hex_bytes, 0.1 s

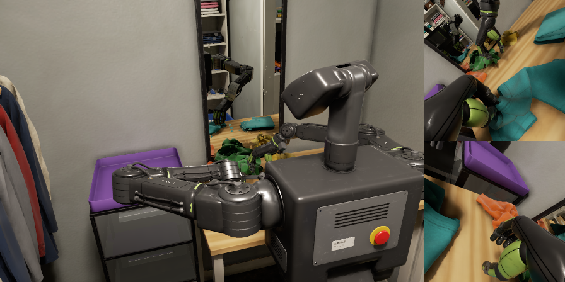R 162 673 1210, -8 100 2, -95 -9 30, 40, tips 15 19 125, 21 74 125, 4 74 125, -13 75 122, -28 77 109. L 65 653 985, 3 99 16, -20 16 -97, 0, tips 9 -52 120, 19 -57 126, 3 -59 127, -12 -50 122, -27 -51 109. Base. Camera 1580, -2 40 92, 100 6 0

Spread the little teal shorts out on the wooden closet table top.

8417ED80780080080095A8008008008008008008008008008008008008008008008028427947D9801800FFF800800800800800800800800800800800800800800800800800800
